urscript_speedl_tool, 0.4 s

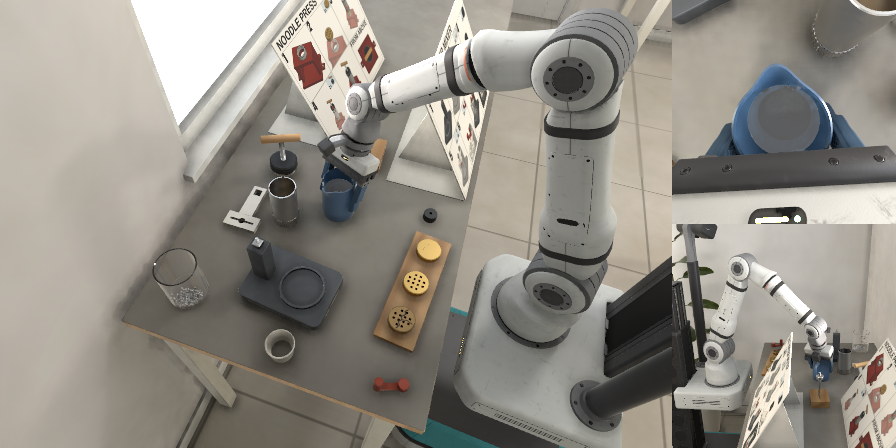R 16 740 598, -24 94 -25, -72 0 69, 76. Base. Camera 794, 1 82 58, 100 -1 0

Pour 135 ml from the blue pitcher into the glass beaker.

speedl(in_tool([0.003, 0.000, -0.009, 0.00, 0.00, 0.00]), a=5)
rq_move(101)
set_base([0.000, 0.000, 0.000])
